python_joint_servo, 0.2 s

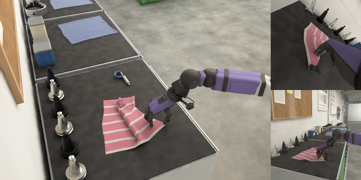R joints 39 10 86 -28 -58 5, 464 -255 969, 0 1 -100, 96 -26 0, 42, tips 15 19 122, 21 76 123, 4 76 123, -13 77 120, -28 78 107. Torso joints 496. Base. Camera 809 362 1738, -28 -71 -64, -92 38 -1
arm.servo_j([0.688, 0.175, 1.493, -0.490, -1.014, 0.085])
arm.gripper.move(0.042)
arm.move_thumb(0.015, 0.019, 0.122)
arm.move_index(0.021, 0.076, 0.123)
arm.move_middle(0.004, 0.076, 0.123)
arm.move_ring(-0.013, 0.077, 0.120)
arm.move_little(-0.028, 0.078, 0.107)
torso.move(0.496)
base.move(0.000, 0.000, 0.000)

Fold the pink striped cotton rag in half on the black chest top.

arm.servo_j([0.688, 0.175, 1.490, -0.488, -1.010, 0.082])
arm.gripper.move(0.033)
arm.move_thumb(0.015, 0.024, 0.122)
arm.move_index(0.021, 0.072, 0.123)
arm.move_middle(0.004, 0.071, 0.123)
arm.move_ring(-0.013, 0.072, 0.120)
arm.move_little(-0.028, 0.073, 0.108)
